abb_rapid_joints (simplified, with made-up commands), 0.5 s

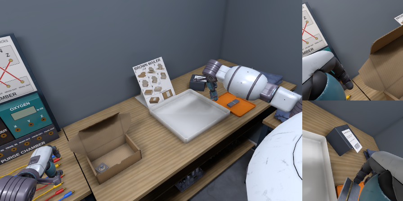R joints 83 60 -50 81 33 -89 50, 794 -650 119, -19 -20 -96, 72 -69 1, 57, tips 21 6 154, 22 110 155, 8 56 79. L joints 72 62 -44 110 52 -41 32, 800 278 185, 37 -25 -89, -87 24 -43, 30, tips 21 -23 153, 22 -93 154, 9 -54 93. Torso joints 453. Base. Camera 151 202 808, 70 -42 -57, -57 -82 -9
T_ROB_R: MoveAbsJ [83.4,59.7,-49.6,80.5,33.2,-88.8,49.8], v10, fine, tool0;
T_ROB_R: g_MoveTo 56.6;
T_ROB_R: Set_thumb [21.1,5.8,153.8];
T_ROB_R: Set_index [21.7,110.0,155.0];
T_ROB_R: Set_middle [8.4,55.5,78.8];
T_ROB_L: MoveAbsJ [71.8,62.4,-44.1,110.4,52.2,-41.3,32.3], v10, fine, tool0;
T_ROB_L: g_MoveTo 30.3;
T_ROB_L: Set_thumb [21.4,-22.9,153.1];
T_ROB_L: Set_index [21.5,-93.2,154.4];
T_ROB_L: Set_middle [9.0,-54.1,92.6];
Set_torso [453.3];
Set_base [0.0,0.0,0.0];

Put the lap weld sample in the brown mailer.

T_ROB_R: MoveAbsJ [80.6,60.9,-49.0,92.6,37.6,-83.5,40.8], v200, fine, tool0;
T_ROB_R: g_MoveTo 41.3;
T_ROB_R: Set_thumb [21.4,27.7,153.0];
T_ROB_R: Set_index [23.3,87.6,154.5];
T_ROB_R: Set_middle [8.4,56.0,78.9];
T_ROB_L: MoveAbsJ [71.8,62.5,-44.1,110.4,52.2,-41.3,32.4], v10, fine, tool0;
T_ROB_L: g_MoveTo 30.2;
T_ROB_L: Set_thumb [21.0,-22.1,152.9];
T_ROB_L: Set_index [21.4,-93.2,154.5];
T_ROB_L: Set_middle [8.9,-54.1,92.6];
